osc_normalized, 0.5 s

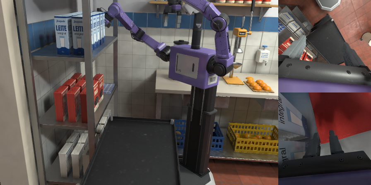R 512 -533 1403, 44 -43 -79, -71 -71 0, 27. L 293 -17 1492, 0 0 -100, 0 100 0, 94. Camera 1513 1101 1651, -61 -71 -35, -76 65 3

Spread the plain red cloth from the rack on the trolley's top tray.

[0.054, -0.019, -0.185, 0.000, 0.000, 0.088, 0.44, 0.000, 0.000, 0.000, 0.000, 0.000, 0.000, -1.00]
